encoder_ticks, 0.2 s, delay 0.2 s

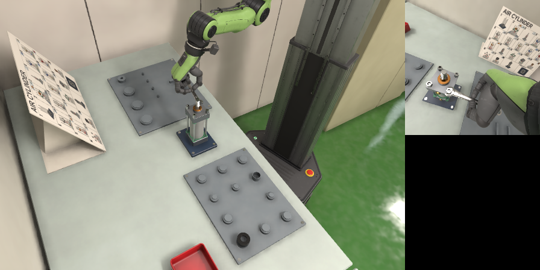R joints 9 5 99 -88 32, 489 -188 146, -20 24 -95, 84 -46 -29, 0, tips 17 35 106, 19 55 107, 7 45 65, -10 42 57. Torso joints 945. Base. Camera 1082 345 881, -50 -40 -77, -66 75 3
2155,2106,3172,1046,2411,0,17,35,106,19,55,107,7,45,65,-10,42,57,945,0,0,2048

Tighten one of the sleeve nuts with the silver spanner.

2151,2107,3176,1046,2425,0,18,40,104,19,53,107,7,45,65,-10,42,58,945,0,0,2048
